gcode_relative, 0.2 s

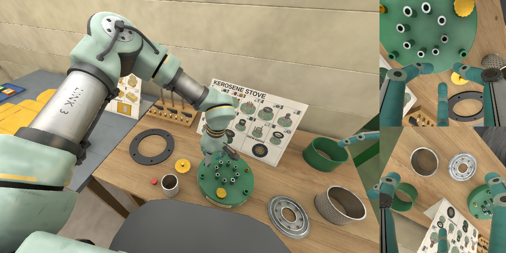R 379 -401 298, 0 0 -100, 1 100 0, 142, tips 0 -82 147, 71 41 147, -71 41 147. L 434 -1 138, -1 0 -100, -98 20 1, 37, tips 0 28 146, 22 -13 145, -23 -13 145. Base. Camera 105 13 641, 68 14 -72, 20 -98 0

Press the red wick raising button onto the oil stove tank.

T1 G91 G1 X0.0 Y-0.4 Z-0.2
T2 G91 G1 X30.4 Y40.1 Z-5.9 A-0.1 B0.0 C3.8 S43.8
